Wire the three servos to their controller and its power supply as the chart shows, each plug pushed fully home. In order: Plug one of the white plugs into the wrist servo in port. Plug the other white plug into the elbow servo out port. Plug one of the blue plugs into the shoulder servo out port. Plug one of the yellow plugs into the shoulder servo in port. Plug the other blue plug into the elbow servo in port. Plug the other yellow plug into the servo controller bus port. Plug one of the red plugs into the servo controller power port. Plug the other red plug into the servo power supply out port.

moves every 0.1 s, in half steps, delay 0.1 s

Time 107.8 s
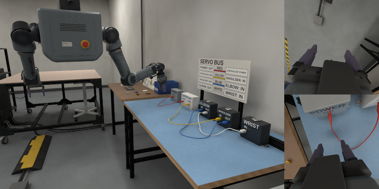C512 R544581667515598514531509405060e472545600 L271586645500600500588500547094e312535565

done
